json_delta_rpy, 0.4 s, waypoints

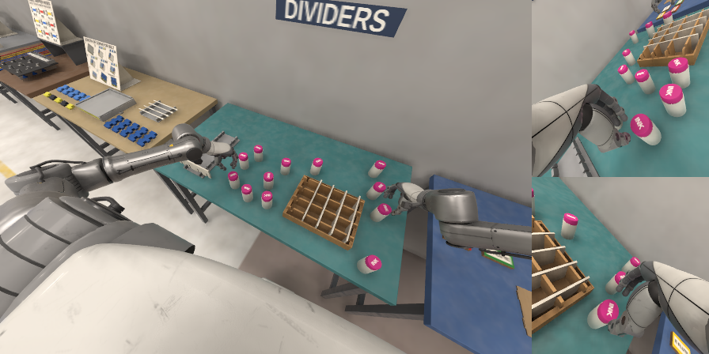R 612 -277 124, 0 0 -100, 97 24 0, 55, tips 13 15 134, 26 86 135, 7 86 135, -11 44 71. L 521 394 119, 1 -3 -100, -79 61 -3, 20, tips 16 -32 134, 26 -69 136, 7 -69 135, -11 -43 71. Base. Camera 122 31 734, 54 24 -81, 41 -91 0

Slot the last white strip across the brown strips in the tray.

{"right": {"position": {"x": 0.1, "y": 0.0, "z": -0.1}, "grip": 0.54, "thumb": {"thumb_x": -0.4, "thumb_y": -0.2, "thumb_z": 0.0}, "index": {"index_x": 0.0, "index_y": 0.2, "index_z": 0.0}, "middle": {"middle_x": 0.0, "middle_y": 0.1, "middle_z": 0.0}, "ring": {"ring_x": -0.8, "ring_y": -0.4, "ring_z": 0.2}}, "left": {"position": {"x": -11.8, "y": 154.9, "z": -13.4}, "rotation": {"roll": 1.2, "pitch": 0.4, "yaw": 23.1}, "thumb": {"thumb_x": -0.1, "thumb_y": 0.5, "thumb_z": 0.0}, "middle": {"middle_x": 0.0, "middle_y": -0.6, "middle_z": 0.1}, "ring": {"ring_x": 0.0, "ring_y": 0.1, "ring_z": 0.0}}, "base": {"forward": 0.1, "left": -0.1, "turn_left": 0.0}}
